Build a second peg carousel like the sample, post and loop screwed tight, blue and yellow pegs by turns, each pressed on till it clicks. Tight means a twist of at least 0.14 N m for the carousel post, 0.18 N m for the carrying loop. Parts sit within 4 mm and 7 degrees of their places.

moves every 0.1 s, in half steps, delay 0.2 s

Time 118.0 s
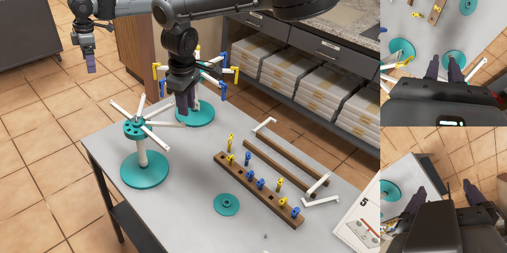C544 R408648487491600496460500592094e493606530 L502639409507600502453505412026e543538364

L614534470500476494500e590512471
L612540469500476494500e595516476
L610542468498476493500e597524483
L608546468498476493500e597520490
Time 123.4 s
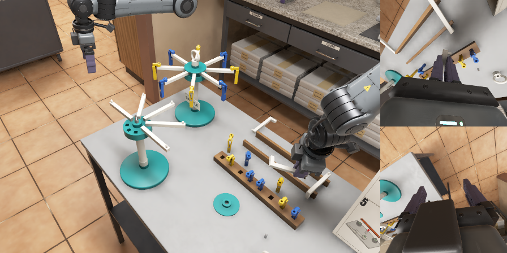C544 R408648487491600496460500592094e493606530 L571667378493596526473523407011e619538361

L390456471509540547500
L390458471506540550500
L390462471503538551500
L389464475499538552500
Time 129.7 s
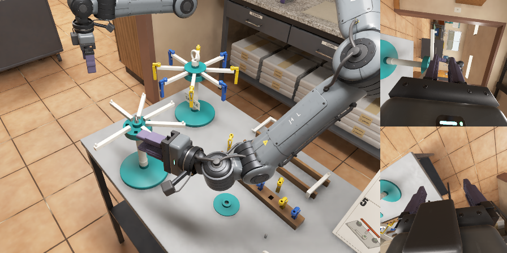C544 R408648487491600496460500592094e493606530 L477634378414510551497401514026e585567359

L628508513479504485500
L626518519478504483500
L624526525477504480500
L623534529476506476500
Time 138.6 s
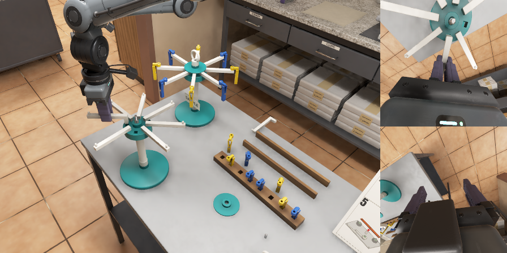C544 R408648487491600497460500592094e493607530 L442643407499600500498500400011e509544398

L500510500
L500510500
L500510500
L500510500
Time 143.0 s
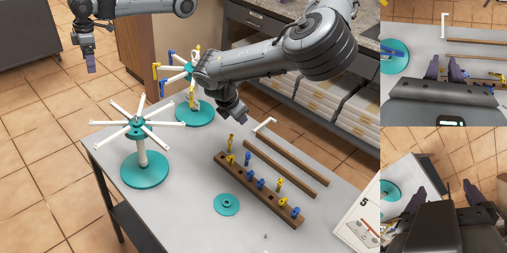C544 R408648487491600496460500592094e493606530 L548669435541583539560508420026e557568364

L554572562503488484500
L534566560502492488500
L517548547502494492500
L508530530501496496500
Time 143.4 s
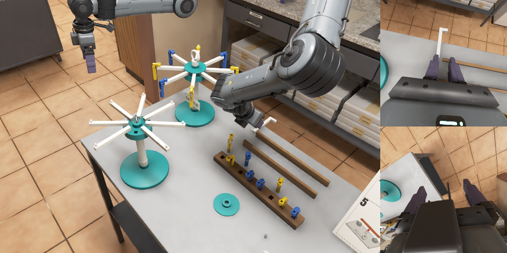C544 R408648487491600497460500592094e493606530 L561683446547576545567502426026e557579370

L503516511
L502508507
L501504502
L502502501
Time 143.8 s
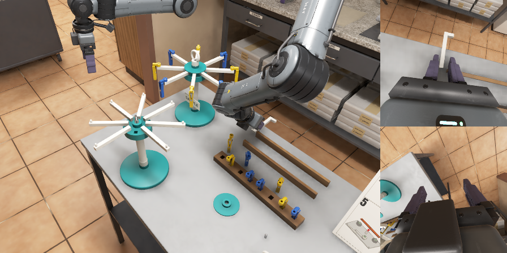C544 R408648487491600497460500592094e493606530 L564691454548574547570500428026e555586376

hold
hold
hold
L505510506
L510520509
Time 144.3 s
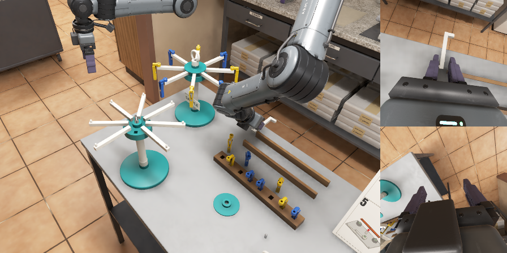C544 R408648487491600497460500592094e493606530 L564692454548574547570500428026e555587376

L514524515
L516524515e495514515
L513520512
L508512507
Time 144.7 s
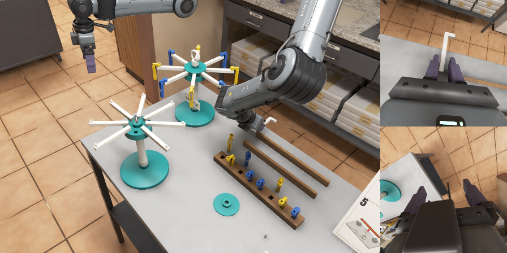C544 R408648487491600497460500592094e493606530 L566696457548574547570500428026e555590379

L503506503
L501502502
hold
L500500500500500500474
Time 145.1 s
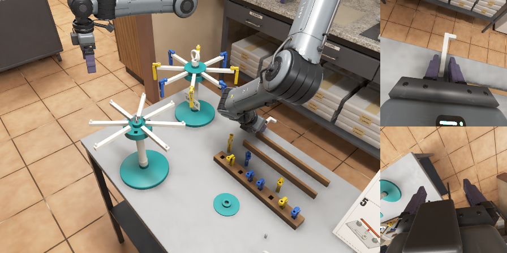C544 R408648487491600497460500592094e493606530 L568698458548574547570500428026e555591380

hold
Le509504498
hold
hold
hold
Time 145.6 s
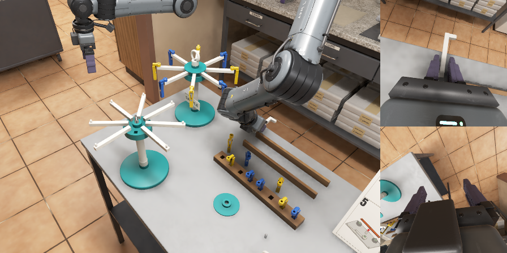C544 R408648487491600497460500592094e493607530 L568699458548574547570500428011e556592380

hold
hold
L500492500
L500480500
L500464500
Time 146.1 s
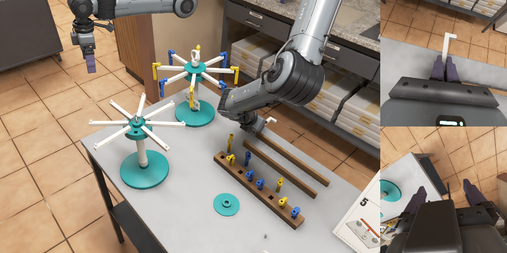C544 R408648487491600497460500592094e493607530 L568699458548574547570500428011e556592380

L497446495501502502500
L491426481506506506500
L484410464510508509500
L473408446514510515500
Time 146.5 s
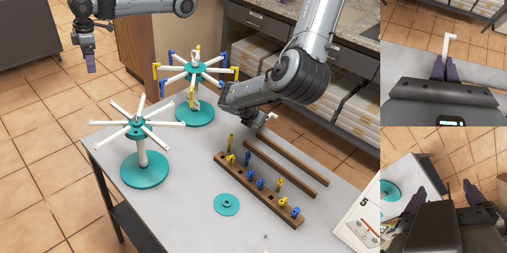C544 R408648487491600497460500592094e493607530 L568691458548575547569501428011e558588376

L462414432516510515500e534418443
L452422423518508518500e538418451
L445428421521506521500
L438434421522504523500
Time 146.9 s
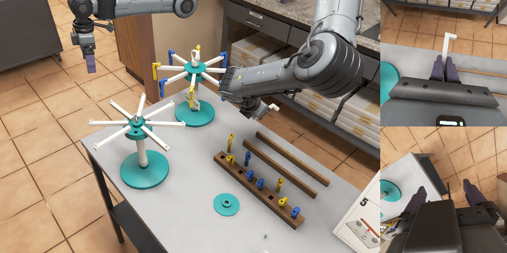C544 R408648487491600496460500592094e493606530 L561669445542575551563517424011e567568361

L432438421522502525500
L425442423520498529500
L421446424522494532500
L416450426524490532500
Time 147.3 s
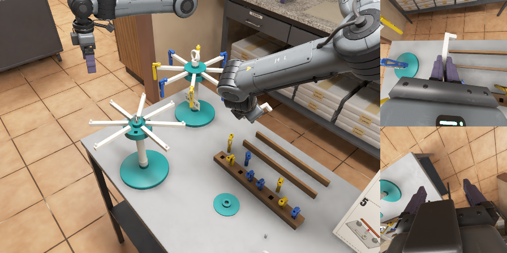C544 R408648487491600496460500592094e493606530 L549656430531573561556537426011e576558357

L411452429524488532500e521474494
L407454434523484534500
L405456436523482536500
L403460439523478536500
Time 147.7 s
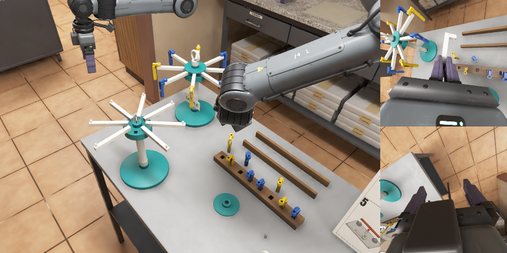C544 R408648487491600496460500592094e493607530 L531645413510567574549561438011e583551355

L398464442523474536500
L395468447523472534500
L392472451523470534500
L391478454523470534500
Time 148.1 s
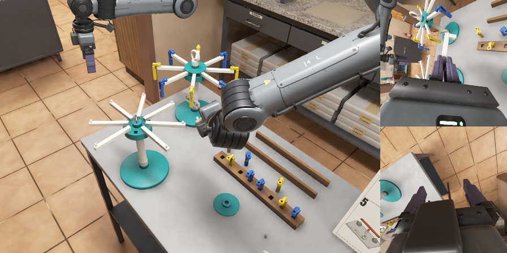C544 R408648487491600497460500592094e493607530 L506635398477550584535584460011e585552355

L390484456523468534500
L387494460524466532500
L390506465524466530500
L403528475522468525500
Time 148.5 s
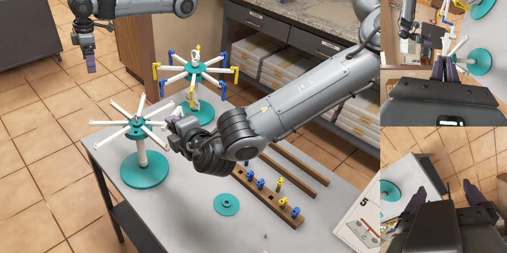C544 R408648487491600497460500592094e493607530 L482630387449526582518596481011e580564358

L426546484518472522500
L459546492514480515500
L484538497508488507500
L496526499
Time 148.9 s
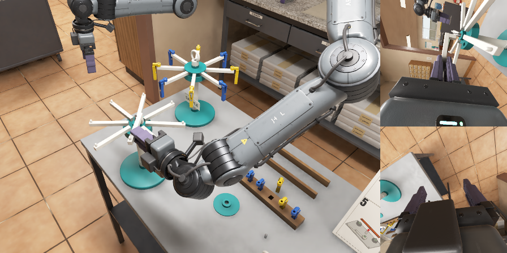C544 R408648487491600497460500592094e493607530 L465635382431505573503600496011e572580366

L498516501
L498508501500498500500
L499504502
hold
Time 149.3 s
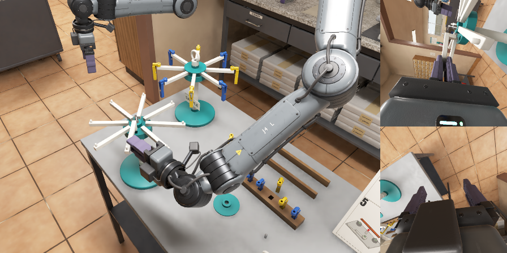C544 R408648487491600497460500592094e493607530 L463641381428500569500600500011e570586371

hold
hold
L500502500
L499506502500502500500
L499510502
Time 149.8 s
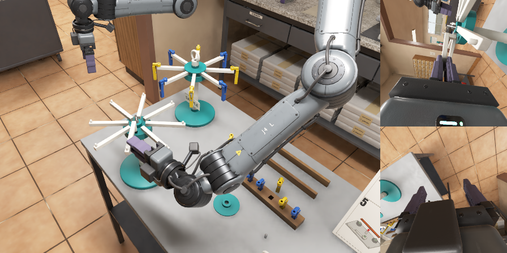C544 R408648487491600497460500592094e493607530 L463641382427500568500600500011e570586371

L500510500
L500510500
L499510502
L499510502
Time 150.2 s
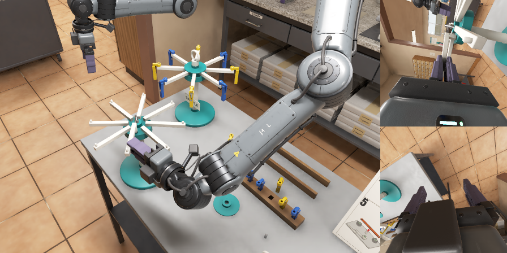C544 R408648487491600497460500592094e493607530 L463643382428500569500600500011e568587372

L500510500
L500512500
L500510500
L500510500
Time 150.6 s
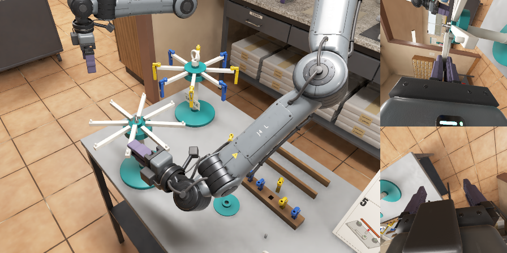C544 R408648487491600497460500592094e493607530 L463645382428500569500600500011e567588373

L500510500
L500508500
hold
hold
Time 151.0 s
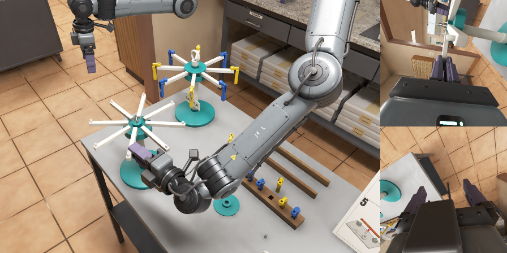C544 R408648487491600497460500592094e493607530 L463648382428500569500600500011e565590375

L500500500500500500514
L500500500500500500513
hold
hold
hold
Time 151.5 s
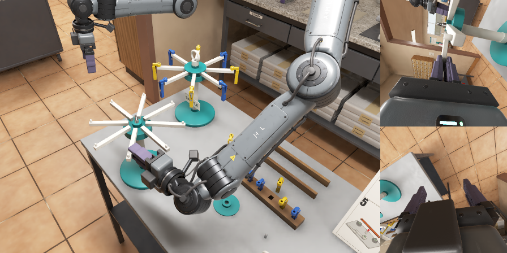C544 R408648487491600497460500592094e493607530 L463648382428500569500600500022e565590375

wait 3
L506500495
L514500488500500500522
L526500476494500498500
L537502467486502498500
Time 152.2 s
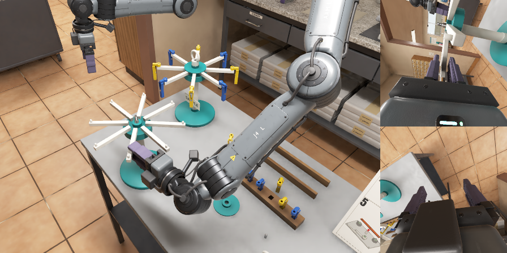C544 R408648487491600497460500592094e493607530 L464648381428500569500600500024e565589374

L557504463470502497500
L574508468451504496500e567422439
L587512476441508495500
L588514485437512494500
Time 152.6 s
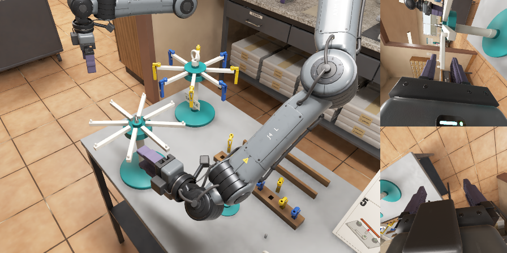C544 R408648487491600497460500592094e493607530 L474649375429513569502598483046e576579365

L588518493438516492500
L589522498436520489500
L587528503437526487500
L584534505439530486500
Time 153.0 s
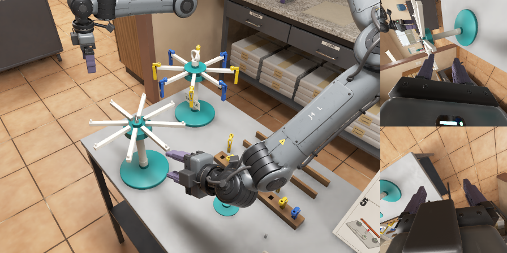C544 R408648487491600497460500592094e493606530 L493652372437548560503579439046e589558356

L578542505440532484500
L574548506443536483500
L567556506446538479500
L561564504449538476500
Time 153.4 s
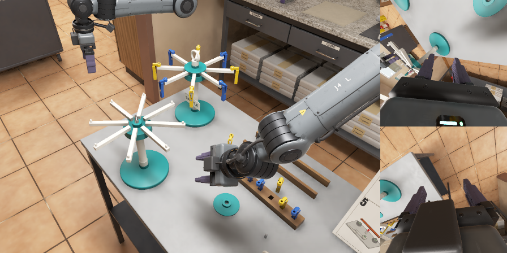C544 R408648487491600496460500592094e493606530 L509659373453576545495549413046e595551355

L551576503452540473500e448518499
L541582502456542472500e424528502
L528582498462538474500e412540509
L518578497468532476500
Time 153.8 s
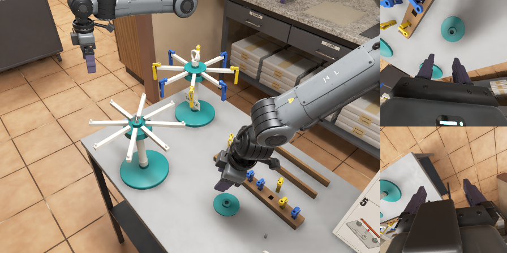C544 R408648487491600497460500592094e493606530 L524673374478595522473515405046e590552355

L509562498479522481500
L502540499489512488500
L501522498
L501512498
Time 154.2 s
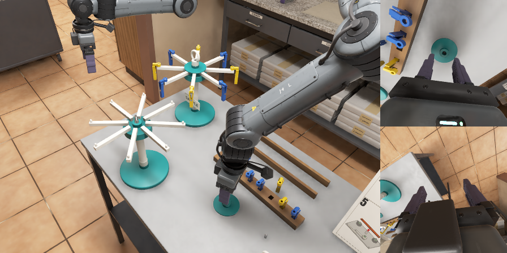C544 R408648487491600497460500592094e493607530 L528690373499600501450501413046e571562358

L500508500
hold
hold
hold
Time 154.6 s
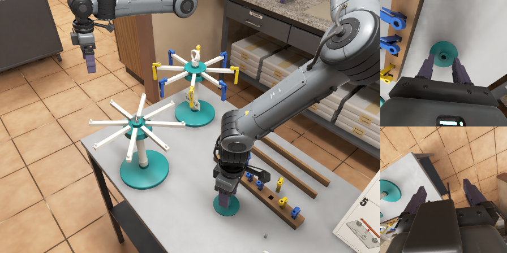C544 R408648487491600497460500592094e493607530 L528693373501600500450500414046e570563359

hold
L499510502
L499520502499502502500
L499524502
L501524498
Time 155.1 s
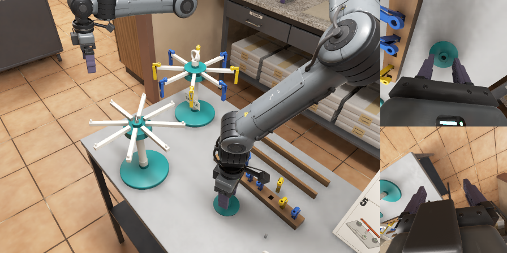C544 R408648487491600497460500592094e493607530 L528695373500600500449500414046e570564359

L500520500
L500514500
hold
L500502500
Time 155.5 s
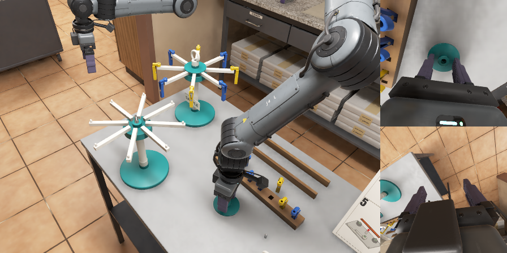C544 R408648487491600497460500592094e493607530 L528699373500600500449500414046e568567361

L500500500500500500460
L500500500500500500460
L500500500500500500460
hold
L500500500500500500465
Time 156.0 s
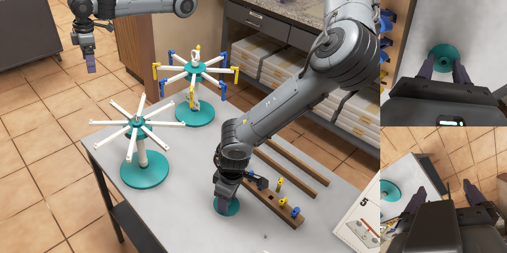C544 R408648487491600497460500592094e493607530 L528700373500600500449500414042e568567361

hold
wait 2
L500492500
L500480500
L498460499500502500500
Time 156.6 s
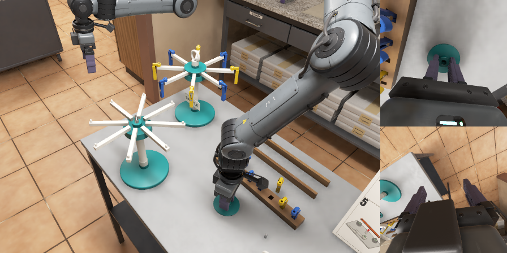C544 R408648487491600497460500592094e493607530 L528700373500600500449500414026e568567361

L498442499500510500500
L493416502500524500500e521444479
L489398507501536498500
L478388510501546498500
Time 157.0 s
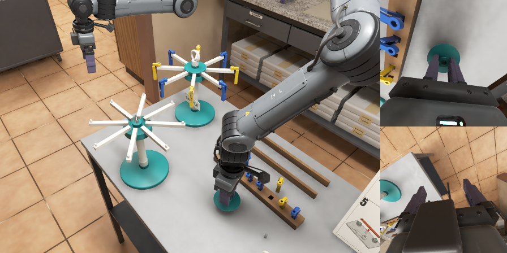C544 R408648487491600497460500592094e493607530 L528691373499600500446499416026e572562358

L468386515500554500500
L455392524500558500500
L445398529501560498500e467454498
L433406536501562498500e449460503
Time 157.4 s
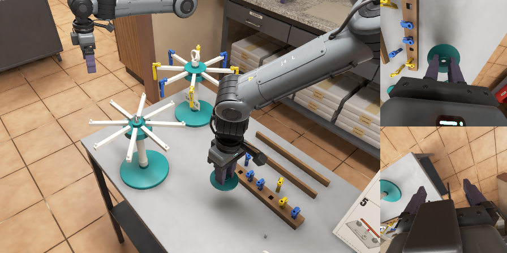C544 R408648487491600496460500592094e493607530 L522664376499600500418499443026e576547354

L421416539501564498500e437466508
L415428545501564498500e418468517
L408436549500562500500
L403448550500560500500
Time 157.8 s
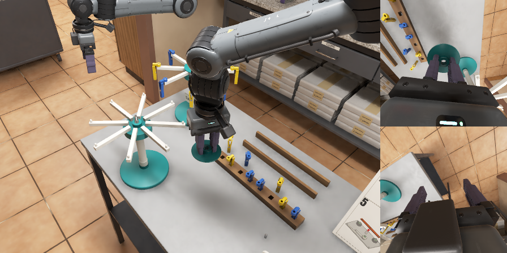C544 R408648487491600497460500592094e493607530 L507645384500600500401500486026e562539356

L398460553500560500500
L393470556500558500500
L393480556500554500500
L400494553499548502500e409488566
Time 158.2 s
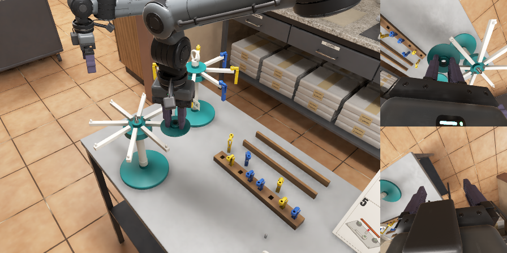C544 R408648487491600497460500592094e493607530 L485634395500600500405500532026e541534365

L412504549499540502500
L441514530499526502500
L471520514502512501500
L491518503502504501500
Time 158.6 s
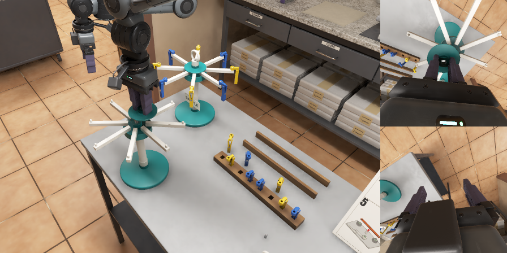C544 R408648487491600497460500592094e493607530 L465633406500600500422500562026e524533378

L498514501
L500508500
hold
hold
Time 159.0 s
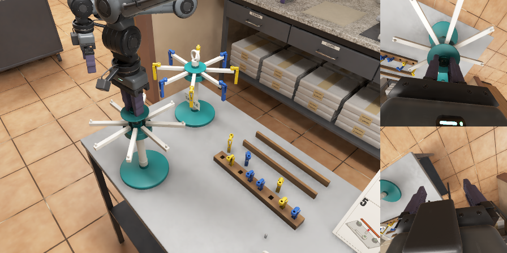C544 R408648487491600497460500592094e493607530 L462637407500600501424500565026e523535379

L500502500
hold
hold
hold
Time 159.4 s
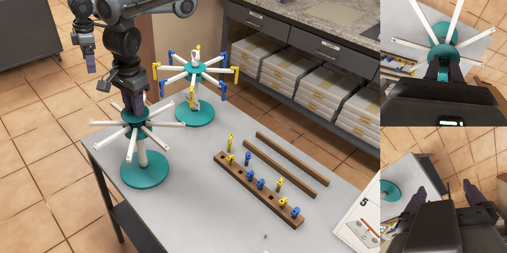C544 R408648487491600497460500592094e493607530 L462637407500600501424499565026e523536379

L500502500
L500506500498502499500
L502508499
L502510501
L500510500
L500510500
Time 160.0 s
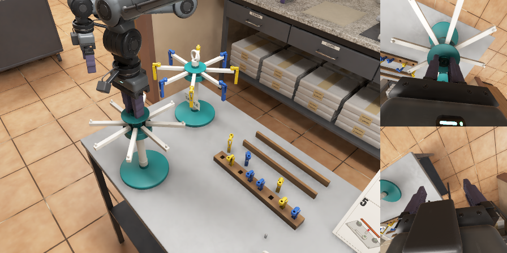C544 R408648487491600497460500592094e493607530 L463639407500600500424500565026e522536380

L501510498
L501510498
L500508500
L500508500
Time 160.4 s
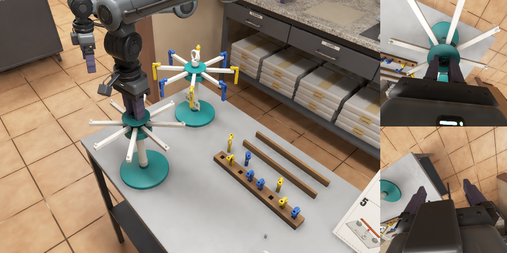C544 R408648487491600497460500592094e493607530 L463641407500600500424500565026e522538380

L500510500
L500510500
L500510500
L500510500
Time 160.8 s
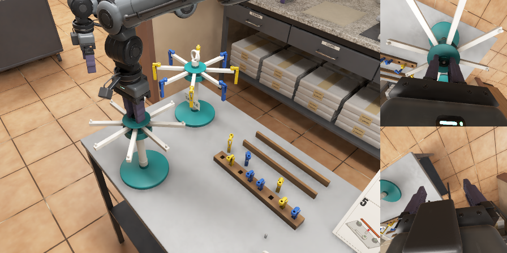C544 R408648487491600497460500592094e493607530 L463643407500600500424500565026e522539380

L500508500
hold
hold
hold
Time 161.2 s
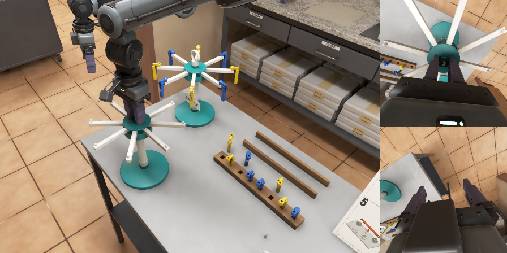C544 R408648487491600497460500592094e493607530 L463645407500600500424500565026e522540381

L500500500500500500520
hold
hold
hold
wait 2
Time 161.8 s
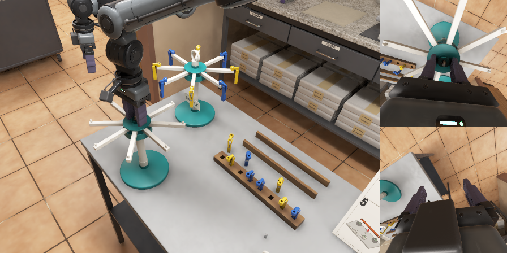C544 R408648487491600497460500592094e493607530 L463645407500600500424500565046e522540381

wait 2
L500490500
L500480500500500500503
L503466497500498500500
L514456488500496500500
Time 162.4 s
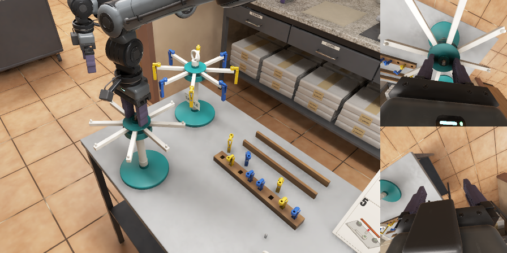C544 R408648487491600497460500592094e493607530 L463643407500600500424500565046e522539380

L541464460500488500500
L570480435500480500495
L586492422500474500500e588486430
L589498418500472500500
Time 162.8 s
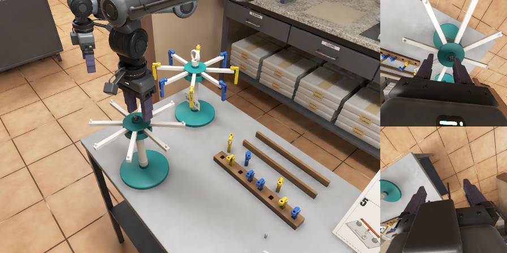C544 R408648487491600496460500592094e493607530 L471636399500600500419500558049e532535371

L591504419501470498500
L594508418501468498500
L592512417500466500500
L591516415500464500500
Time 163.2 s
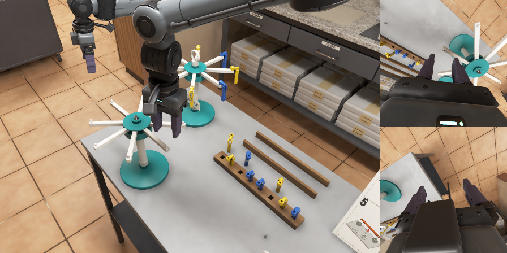C544 R408648487491600496460500592094e493606530 L492636381500600500408500538044e554534359

Re500502500 L592520417500464500500e599506478
L592524417500464500500
L589528420500464500500
L589534420501464498500
